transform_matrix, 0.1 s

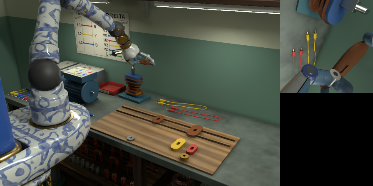R 635 17 217, 54 -10 -84, 82 -16 55, 102, tips 0 28 102, 62 34 145, -68 36 145. Base. Camera -529 -857 693, 73 55 -39, 59 -81 -3
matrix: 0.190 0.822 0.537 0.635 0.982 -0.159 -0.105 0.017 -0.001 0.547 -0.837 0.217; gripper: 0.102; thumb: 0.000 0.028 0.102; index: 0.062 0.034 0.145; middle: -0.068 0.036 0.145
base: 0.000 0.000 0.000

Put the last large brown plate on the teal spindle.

matrix: 0.102 0.833 0.544 0.647 0.995 -0.085 -0.057 0.063 -0.001 0.547 -0.837 0.215; gripper: 0.087; thumb: 0.000 0.028 0.101; index: 0.051 0.033 0.147; middle: -0.058 0.034 0.147
